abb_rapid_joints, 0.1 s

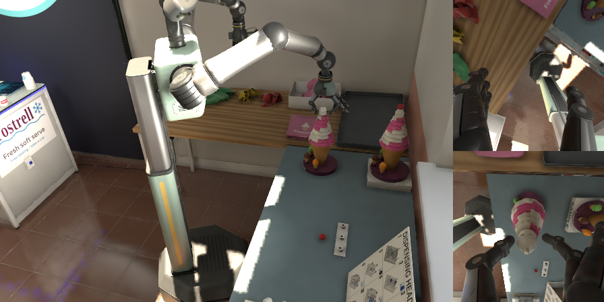R joints 117 -3 -142 68 -46 43 -173, 645 -45 1082, 0 1 -100, 93 -36 0, 46, tips 0 -33 145, 23 102 129, 0 31 146, -23 100 132. L joints 168 60 -139 136 -84 39 -118, 348 321 1243, 0 0 -100, 0 -100 0, 126, tips 0 76 145, 23 -74 147, 0 -74 147, -23 -74 147. Torso joints 841. Base. Camera 98 -1479 1902, 6 83 -55, 99 -13 -10
T_ROB_R: MoveAbsJ [117.1,-3.0,-141.6,68.3,-46.4,43.3,-173.0], vmax, fine, tool0;
T_ROB_R: g_MoveTo 45.8;
T_ROB_R: Set_thumb [0.0,-32.8,144.5];
T_ROB_R: Set_index [23.0,102.4,129.2];
T_ROB_R: Set_middle [0.0,30.7,146.3];
T_ROB_R: Set_ring [-23.0,100.0,131.6];
T_ROB_L: MoveAbsJ [168.2,59.5,-138.9,136.1,-84.1,39.3,-117.6], vmax, fine, tool0;
T_ROB_L: g_MoveTo 126.1;
T_ROB_L: Set_thumb [0.0,75.7,144.9];
T_ROB_L: Set_index [23.0,-74.1,146.5];
T_ROB_L: Set_middle [0.0,-74.1,146.5];
T_ROB_L: Set_ring [-23.0,-74.1,146.5];
Set_torso [841.1];
Set_base [0.0,0.0,0.0];

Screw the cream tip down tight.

T_ROB_R: MoveAbsJ [116.9,-3.1,-141.5,68.1,-46.8,43.4,-172.2], vmax, fine, tool0;
T_ROB_R: g_MoveTo 32.3;
T_ROB_R: Set_thumb [0.0,-24.8,144.5];
T_ROB_R: Set_index [23.0,102.5,129.7];
T_ROB_R: Set_middle [0.0,22.7,146.3];
T_ROB_R: Set_ring [-23.0,102.6,128.9];
T_ROB_L: MoveAbsJ [168.2,59.6,-138.9,136.1,-84.1,39.3,-117.6], vmax, fine, tool0;
Set_base [0.0,-0.1,0.0];
